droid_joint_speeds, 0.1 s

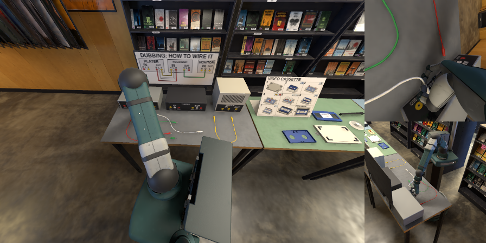R joints 53 44 98 10 -83, 398 -501 33, -29 -61 -74, 85 19 -49, 0, tips 21 38 105, 25 52 107, 7 45 63. Torso joints 665. Base. Head -75 52. Camera -40 101 750, 17 -60 -78, -96 -27 0

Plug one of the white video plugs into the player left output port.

[-0.02, -0.04, 0.09, -0.05, 0.02, 1.00, -0.003, -0.025, 0.012, -0.009, 0.047, 0.016, 0.000, -0.005, 0.020, 0.000, 0.000, 0.000, 0.00, 0.00, 0.00]
